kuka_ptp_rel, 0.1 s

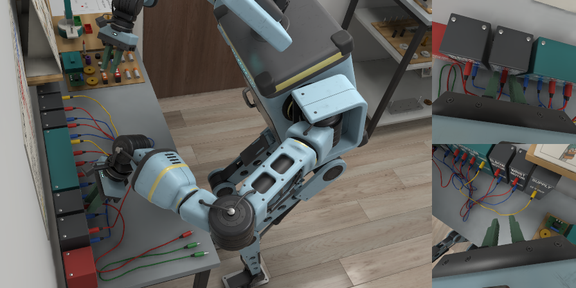R joints 128 74 -100 125 86 -58 10, 482 -275 182, 38 34 -86, 67 -74 0, 23. L joints 102 34 -84 100 47 -78 69, 613 154 89, 52 3 -85, 1 -100 -2, 23. Torso joints 386. Base. Camera 668 898 1110, -32 -62 -72, -94 33 13

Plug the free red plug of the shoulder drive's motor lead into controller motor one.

R: PTP_REL {A1 0.05, A2 -0.05, A3 0.02, A4 0.00, A5 0.01, A6 -0.05, A7 0.05}
L: PTP_REL {A1 0.54, A2 1.67, A3 0.52, A4 2.82, A5 1.02, A6 -0.29, A7 -1.32}
